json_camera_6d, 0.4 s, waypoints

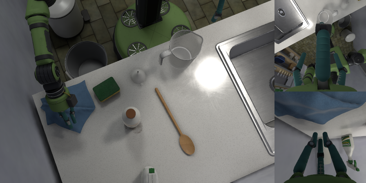R -252 118 1078, 19 77 60, 74 -52 42, 18. L 218 -253 805, 0 22 98, -92 38 -9, 102. Camera 2055, 0 -21 -98
{"right": {"position": [-0.252, 0.118, 1.078], "rotation": [-0.639, -0.369, 0.675, 0.745, -0.516, 0.424], "gripper": 0.018}, "left": {"position": [0.218, -0.253, 0.805], "rotation": [0.388, 0.900, -0.198, -0.922, 0.378, -0.087], "gripper": 0.102}}

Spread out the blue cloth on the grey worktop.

{"right": {"position": [-0.238, 0.140, 1.087], "rotation": [-0.788, -0.028, 0.615, 0.405, -0.776, 0.484], "gripper": 0.018}, "left": {"position": [0.219, -0.253, 0.805], "rotation": [0.388, 0.900, -0.197, -0.922, 0.378, -0.086], "gripper": 0.102}}
